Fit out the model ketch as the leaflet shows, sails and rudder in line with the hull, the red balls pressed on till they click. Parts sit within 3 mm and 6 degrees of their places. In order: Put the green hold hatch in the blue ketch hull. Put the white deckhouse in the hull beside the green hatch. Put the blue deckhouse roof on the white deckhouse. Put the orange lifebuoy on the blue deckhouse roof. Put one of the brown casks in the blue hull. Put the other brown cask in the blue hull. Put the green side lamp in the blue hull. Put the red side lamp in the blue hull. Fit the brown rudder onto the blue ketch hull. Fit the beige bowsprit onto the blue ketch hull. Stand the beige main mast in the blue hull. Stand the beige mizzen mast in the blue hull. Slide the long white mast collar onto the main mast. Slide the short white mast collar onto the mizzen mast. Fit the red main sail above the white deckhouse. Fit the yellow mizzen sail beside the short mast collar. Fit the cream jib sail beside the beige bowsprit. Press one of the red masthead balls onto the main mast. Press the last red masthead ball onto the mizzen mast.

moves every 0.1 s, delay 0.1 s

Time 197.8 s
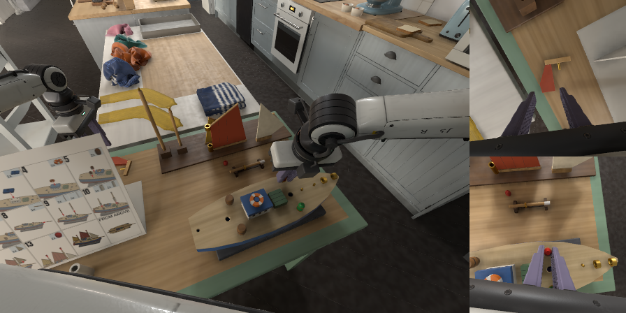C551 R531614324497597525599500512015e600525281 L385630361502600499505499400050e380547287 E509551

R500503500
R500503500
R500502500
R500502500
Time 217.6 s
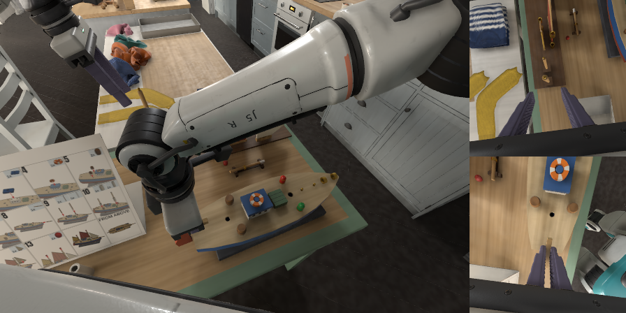C551 R476610289502600500537500407009e543512290 L425578365526596509537499407056e383537292 E509551

hold
hold
R500501500
R500502500
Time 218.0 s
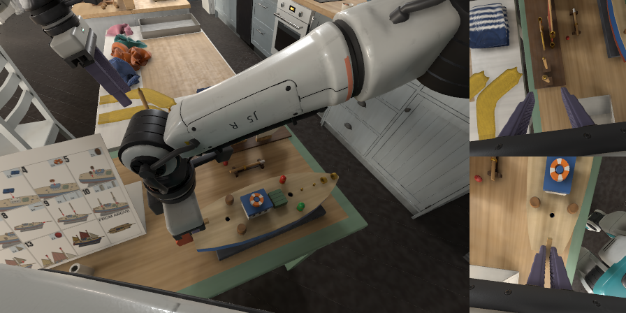C551 R476610289501600500537500407009e543512290 L425578365526596510537499407056e383537292 E509551

R500503500
R500503501
R500503501
R500503500
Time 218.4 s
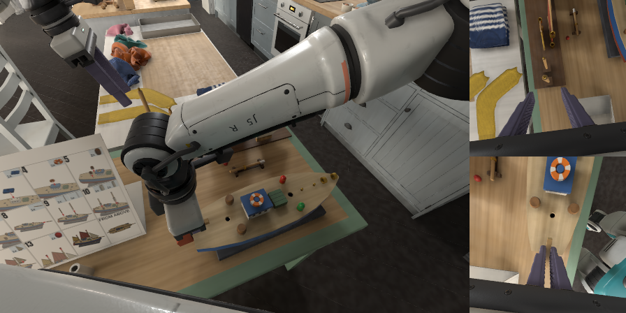C551 R476611290502600500537500407009e543513290 L425578365526596510537499407056e383537292 E509551

R500503500
R500503501
R500502501
R500501500
